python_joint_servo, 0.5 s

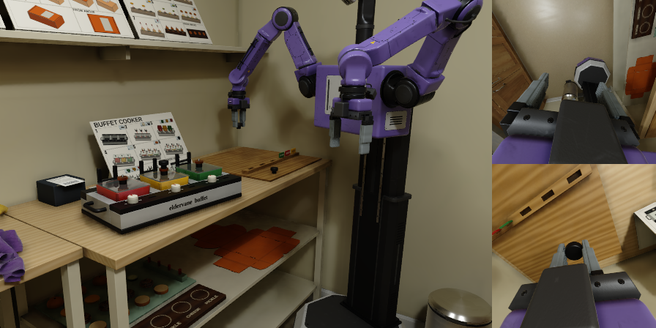R joints 165 13 -56 124 21 -44 -149, 262 -537 205, 0 1 -100, 99 10 0, 32. L joints 168 35 2 114 -21 -70 37, 441 338 271, 0 0 -100, 0 -100 0, 94. Torso joints 845. Base. Camera 1212 1083 472, -51 -83 -24, -85 52 1
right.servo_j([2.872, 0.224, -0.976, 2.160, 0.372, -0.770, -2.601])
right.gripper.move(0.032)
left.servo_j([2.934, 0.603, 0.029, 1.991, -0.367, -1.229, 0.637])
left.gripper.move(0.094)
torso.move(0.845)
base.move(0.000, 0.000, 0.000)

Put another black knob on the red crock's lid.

right.servo_j([2.866, 0.224, -0.969, 2.155, 0.373, -0.770, -2.595])
right.gripper.move(0.000)
left.servo_j([2.939, 0.605, 0.024, 1.995, -0.369, -1.228, 0.635])
base.move(0.000, 0.000, 0.257)
